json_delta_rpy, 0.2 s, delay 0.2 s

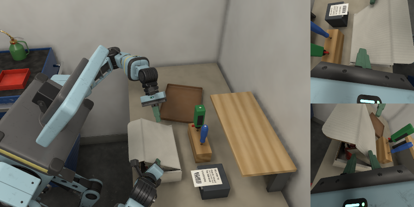R 502 24 885, 2 87 -49, 63 37 69, 36. L 488 245 924, 31 -58 -75, -95 -13 -29, 0. Base. Camera 621 -578 1788, -13 73 -68, 99 16 -2

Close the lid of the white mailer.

{"right": {"position": {"x": 4.8, "y": -17.8, "z": -0.5}, "grip": 0.32}, "left": {"position": {"x": 3.9, "y": -23.2, "z": -14.6}, "rotation": {"roll": 1.7, "pitch": 5.5, "yaw": 2.7}}}
